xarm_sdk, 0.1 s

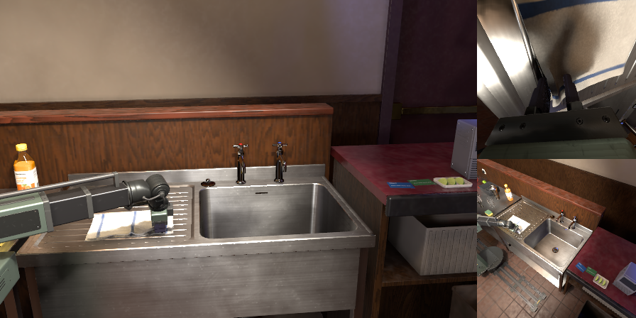R 391 -512 307, 36 4 -93, 92 11 37, 26. Base. Camera -963 -677 966, 95 -8 -30, -9 -100 -1
arm.set_servo_cartesian([391.1, -512.4, 307.3, 158.5, 0.0, 96.6])
arm.set_gripper_position(235)
base.move(0.0, 0.0, 0.0)

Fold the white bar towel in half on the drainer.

arm.set_servo_cartesian([379.0, -514.2, 305.5, 160.3, -0.1, 96.6])
arm.set_gripper_position(262)
